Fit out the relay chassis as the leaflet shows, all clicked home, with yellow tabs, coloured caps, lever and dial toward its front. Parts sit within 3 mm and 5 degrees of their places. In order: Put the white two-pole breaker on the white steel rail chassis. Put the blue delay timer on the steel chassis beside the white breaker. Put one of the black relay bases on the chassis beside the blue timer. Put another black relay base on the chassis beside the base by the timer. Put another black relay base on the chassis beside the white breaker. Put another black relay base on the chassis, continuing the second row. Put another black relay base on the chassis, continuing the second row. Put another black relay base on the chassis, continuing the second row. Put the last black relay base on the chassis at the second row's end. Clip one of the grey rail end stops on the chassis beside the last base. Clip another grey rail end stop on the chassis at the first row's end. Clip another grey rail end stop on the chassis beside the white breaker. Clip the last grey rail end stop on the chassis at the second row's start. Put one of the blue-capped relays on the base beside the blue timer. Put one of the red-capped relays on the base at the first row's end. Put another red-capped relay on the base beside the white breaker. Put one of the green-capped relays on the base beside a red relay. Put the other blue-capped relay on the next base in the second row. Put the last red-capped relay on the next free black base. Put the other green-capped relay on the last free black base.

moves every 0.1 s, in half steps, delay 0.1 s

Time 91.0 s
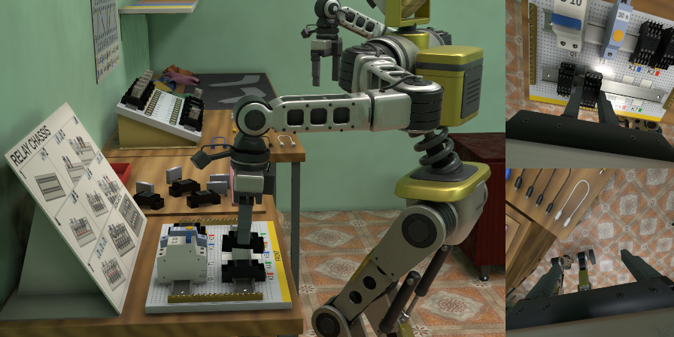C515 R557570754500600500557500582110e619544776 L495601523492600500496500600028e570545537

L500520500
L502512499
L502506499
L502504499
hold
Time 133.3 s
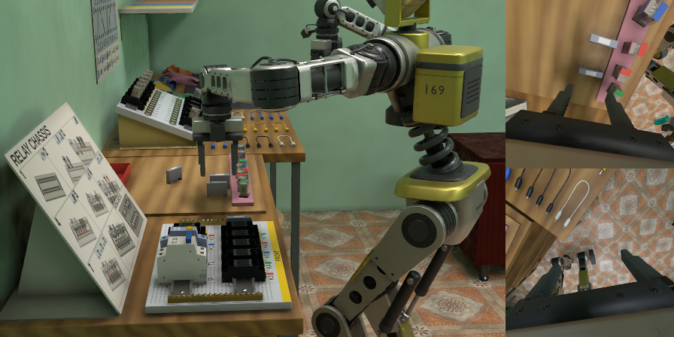C515 R557569754500600500557500582110e619544776 L480600622501600499600499507060e508538556

L497512524501498502500
L497508511
hold
hold
hold
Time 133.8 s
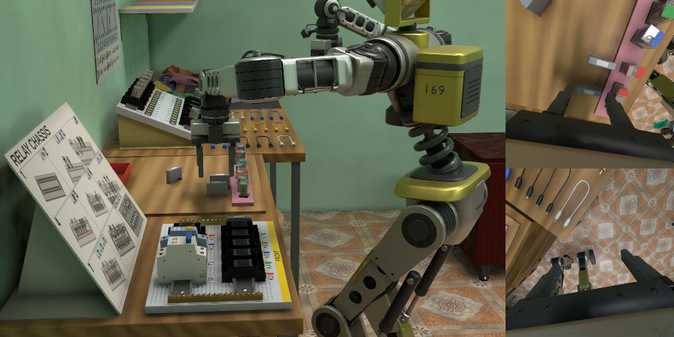C515 R557569754500600500557500582110e619544776 L479603628500600500600500508060e503537561

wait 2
L500508500
L501516502
L501526502
L500532500
L502528499
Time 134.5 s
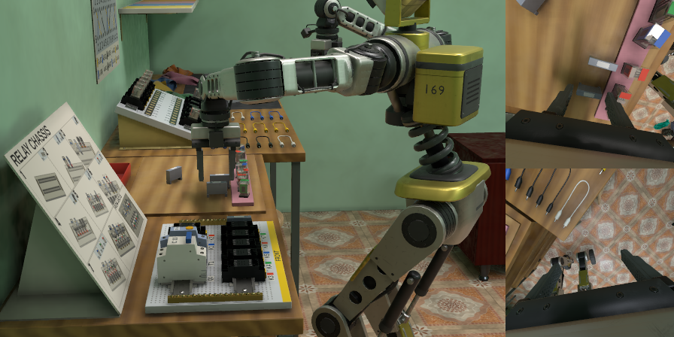C515 R557569754500600500557500582110e619544776 L479607628500600500600500508060e503537562

L501516502
L501508502
L500502500
hold
L500498500500498500460
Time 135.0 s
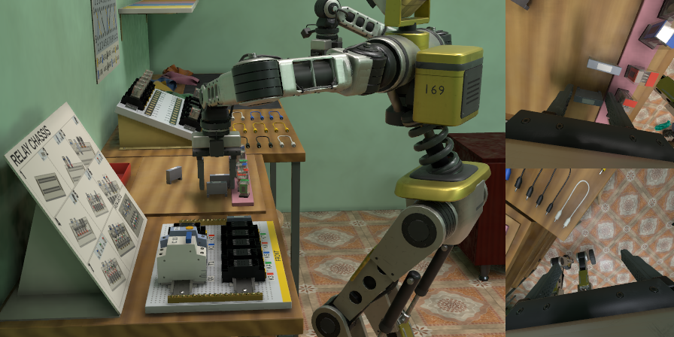C515 R557569754500600500557500582110e619544776 L479611628500600500600500508060e502538562

L500500500500498500460
L500500500500500500460
L500500500500500500490
L500500500500500500490
L500500500500500500490
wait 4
L498490501
L497476499
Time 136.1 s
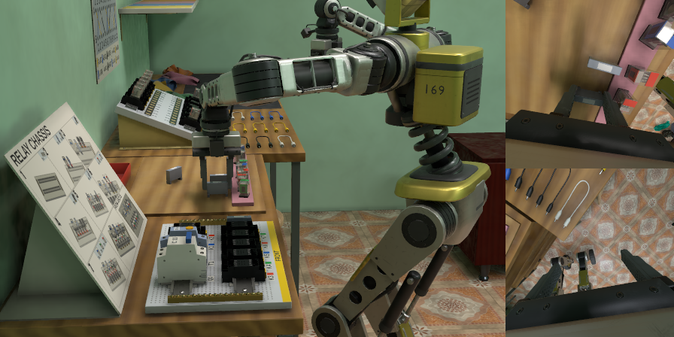C515 R557569754500600500557500582110e619544776 L479611628500600500600500509047e502538562

L496458493
L493448481
L491456460
L488472437500502500500
L485486413
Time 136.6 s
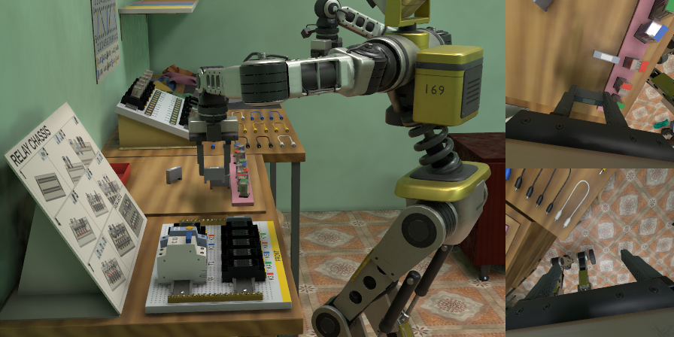C515 R557569754500600500557500582110e619544776 L477600622500600500600500508047e509539555

L482494395498502501500
L480498382499502503500e581538447
L477500372498502505500e579544457
L478502374498502505500
L480502378498502505500
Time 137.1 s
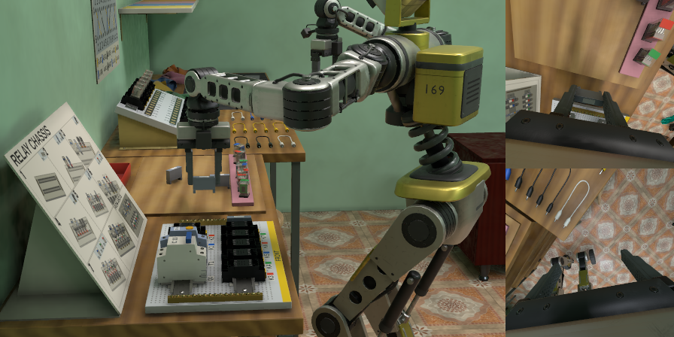C515 R557569754500600500557500582110e619543776 L473598595497600501600502506047e526547544

L482500390498502505500
L482500408498502505500
L485502431498502505500e524512494
L489504452
L494512471499500503500
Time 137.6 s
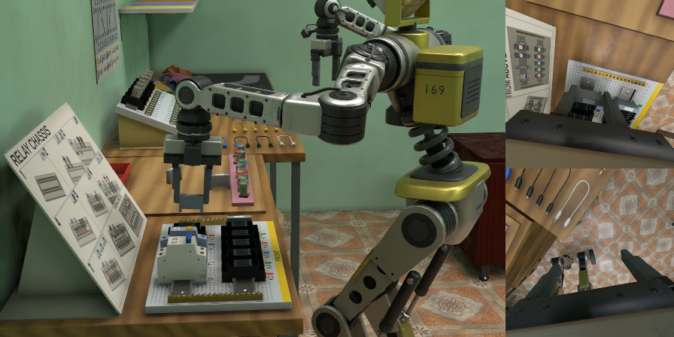C515 R557569754500600500557500582110e619544776 L469599567493600500600507504047e539551540

L497522486
L502526495
L502522499
L501516502
L501512502
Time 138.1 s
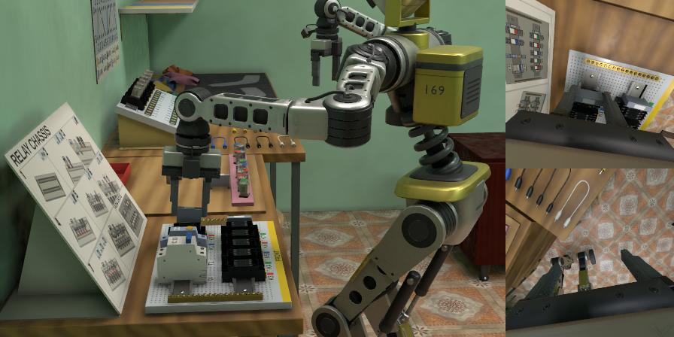C515 R557569754500600500557500582110e619544776 L468604563492600500600508504047e541551539

hold
L500504500
hold
hold
hold
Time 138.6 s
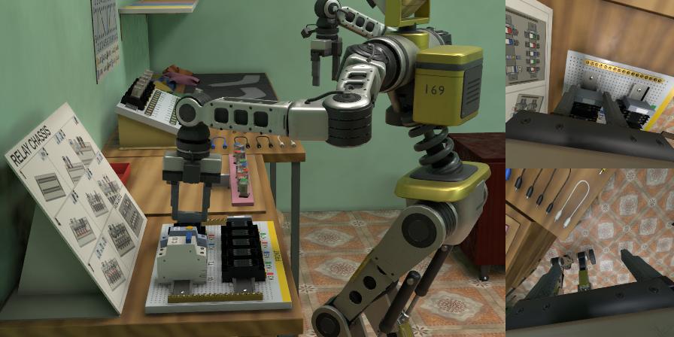C515 R557569754500600500557500582110e619544776 L468606563492600500600508504047e541551539

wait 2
L500504500
L499510498
L495508498
L493504499
L494504501501500493500
L498508501500500487500
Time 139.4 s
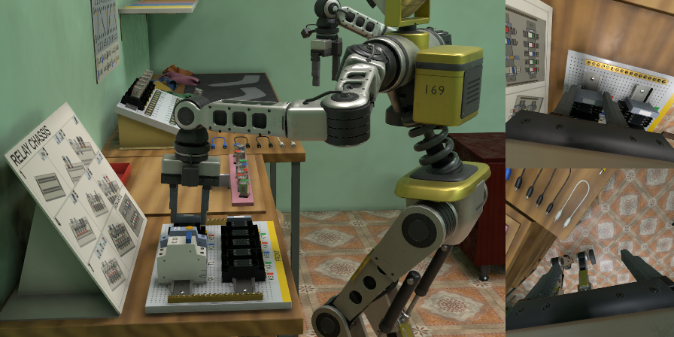C515 R557569754500600500557500582110e619544776 L468607563492600500600508504047e540551539

L500510500501500488500
L502510499501500493500
L502512499e495506503
hold
L500506500
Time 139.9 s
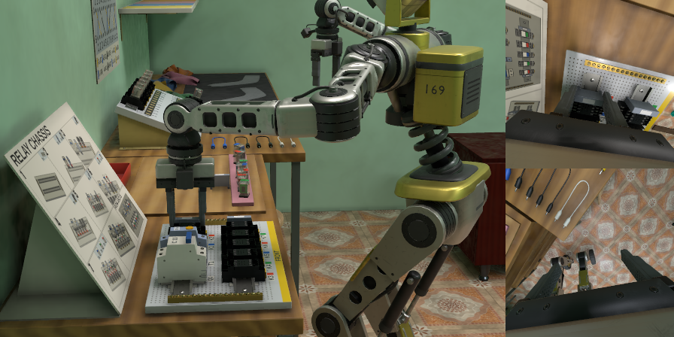C515 R557569754500600500557500582110e619543776 L467609563500600500600500504047e536550541

L502500499
L502498499
hold
hold
L500498500499500498515
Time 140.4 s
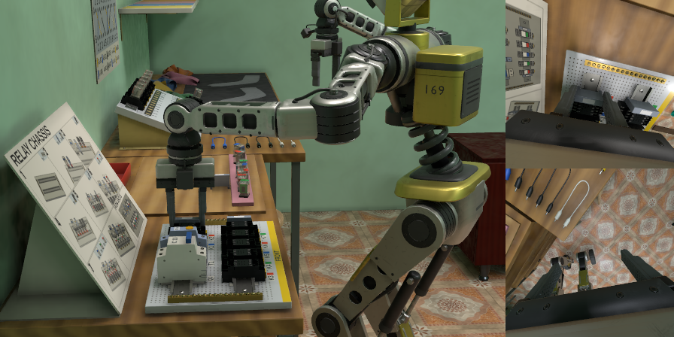C515 R557569754500600500557500582110e619544776 L467609563500600500600500504047e536550541

L500500500499500498508
L500498500
L500496500
L500488500
L503480501
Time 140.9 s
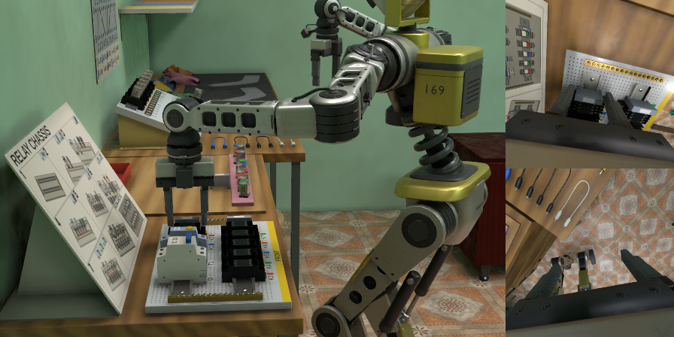C515 R557569754500600500557500582110e619544776 L467607563501600500600499504055e536550541

L500472509501498502500
L497470520501494502500
L492478540500488500500
L487490563500482500504
L482498588500476500500
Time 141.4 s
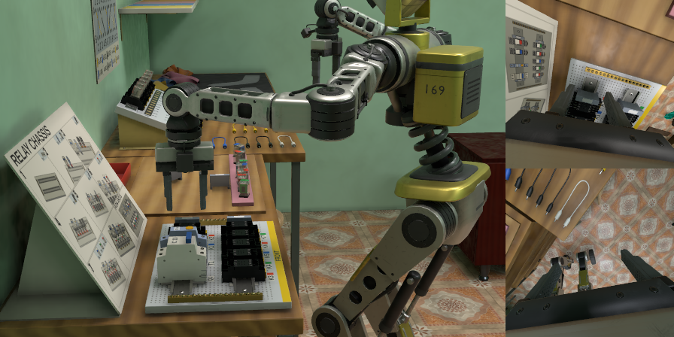C515 R557569754500600500557500582110e619544776 L466601572500600500599500513059e532548542

L480500605500470500500
L483500619500466500500
L486498625500464500500
L483496628502464499500
L480498632502462499504
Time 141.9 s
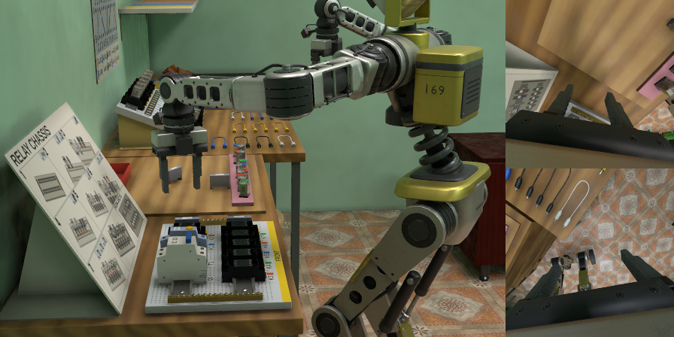C515 R557569754500600500557500582110e619544776 L460601604500600500590500543059e511540553

L479498633500462500500e421460586
L478496631501464502497e426460597
L476496627501464502500
L477502622501466502500
L482506608503470501500
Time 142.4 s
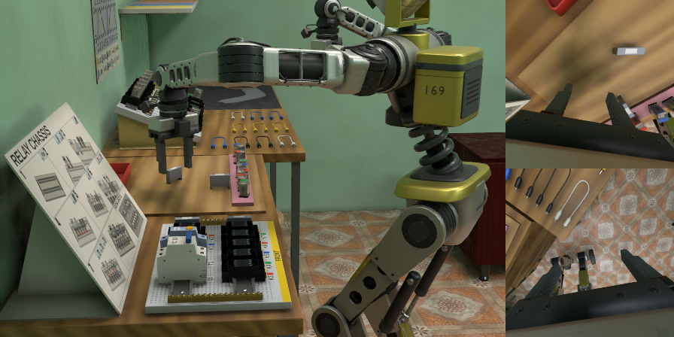C515 R557569754500600500557500582110e619544776 L454601636500600499573500569063e495532574

L484508591503474501500
L487510567500480500500
L491510552500484500500
L494506532501490502500
L497504515501496502500
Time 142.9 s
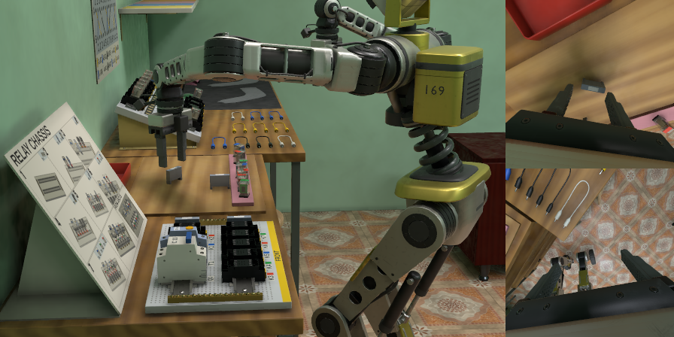C515 R557569754500600500557500582110e619544776 L451603656500600500557500582060e487531595

L498502505
hold
hold
hold
hold
Le499518494
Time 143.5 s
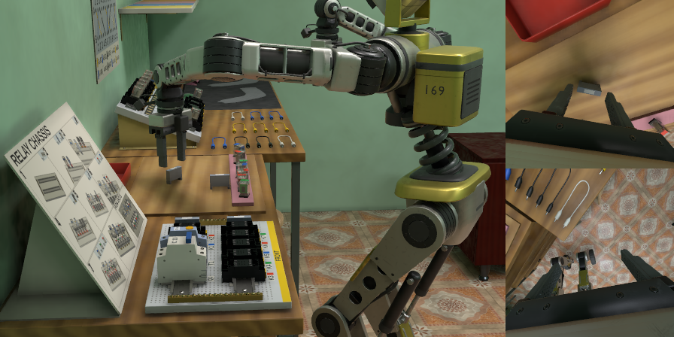C515 R557569754500600500557500582110e619544776 L450604657500600500556500583060e486531597

Le498532492
Le500532491
Le499532494
Re500500500 Le500536496
Re500502500 Le501534497
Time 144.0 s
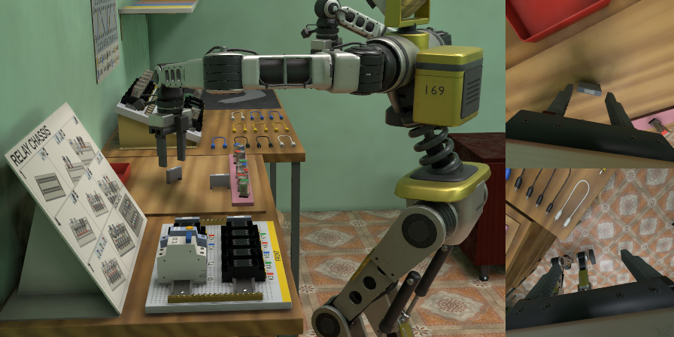C515 R557569754500600500557500582110e619544776 L450603657500600500556500583060e486538595

Le503536496
hold
hold
L498498501
hold
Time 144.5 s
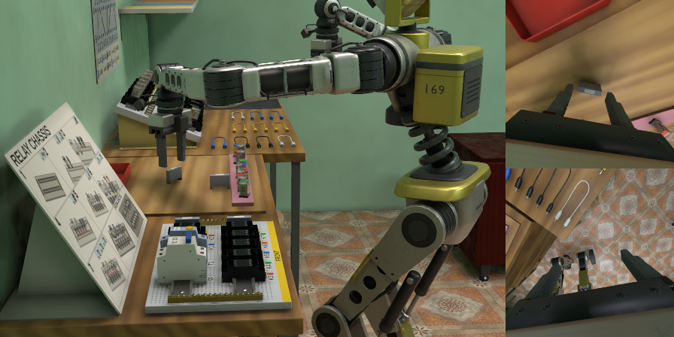C515 R557569754500600500557500582110e619544776 L450604657500600500556500583060e486545595

hold
hold
L501508502
L500516500
L499528498
L499534498
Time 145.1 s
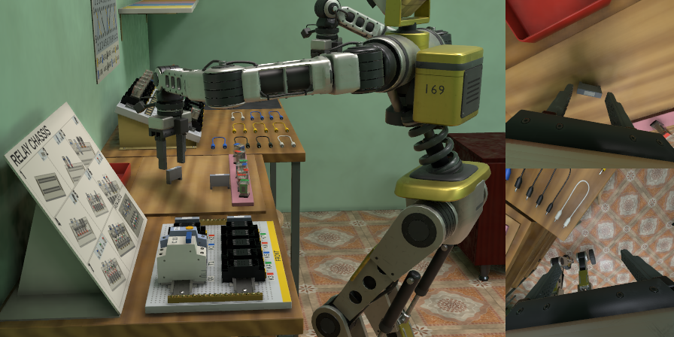C515 R557569754500600500557500582110e619544776 L450606657500600500556500583060e486545595

L500530500
L499518503
L499508503
L500502500
hold
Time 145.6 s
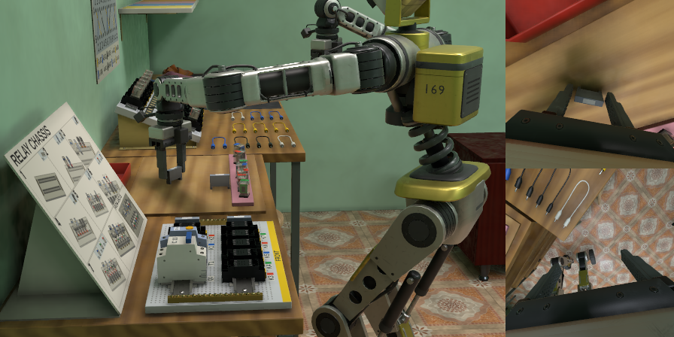C515 R557569754500600500557500582110e619544776 L450611658500600500556500583060e486548596

L500500500500498500460
L500500500500500500460
L500500500500500500460
L500500500500500500490
L500500500500500500490
L500500500500500500490
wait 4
L500490500
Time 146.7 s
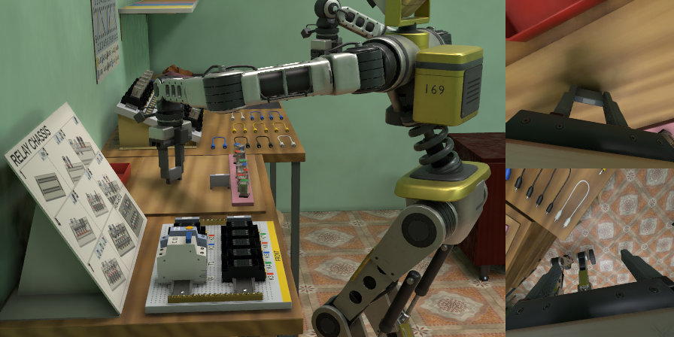C515 R557569754500600500557500582110e619544776 L450611657500600500556500583047e486548596

L499476498
L501452493500498500500
L503434485500492500500
L508422462500484500500
L512422435499474498500
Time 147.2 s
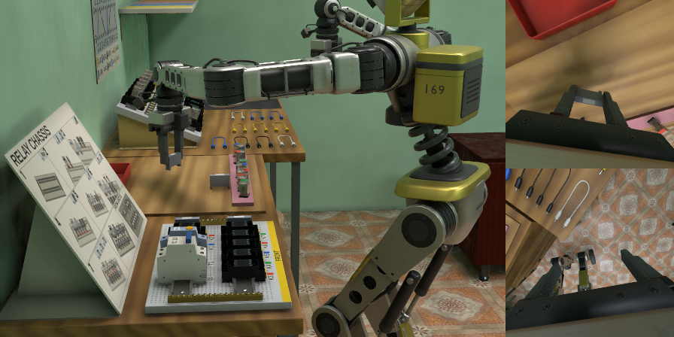C515 R557569754500600500557500582110e619544776 L450600655499600500552500585047e487544593

L513432412499464498500
L514446396500456500500
L514466383500450500500
L513484372500448500500
L513496369500448500500
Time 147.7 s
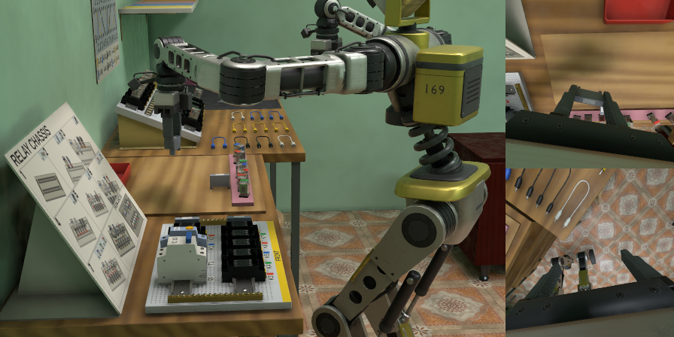C515 R557569754500600500557500582110e619544776 L455585628499600500516500599047e495539572

L515502368500446500500
L515506368500446500500
L513508369500448500500
L513506369500448500500
L514502367501448502500
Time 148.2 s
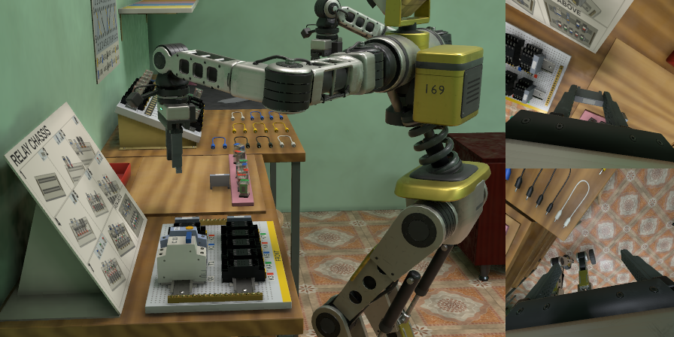C515 R557569754500600500557500582110e619544776 L459586592498600500466499594047e515539550

L514500367501448502500e571502459
L516500370501448502500e565506469
L518502374499446503500
L517502376499446503500
L514498375501448502500
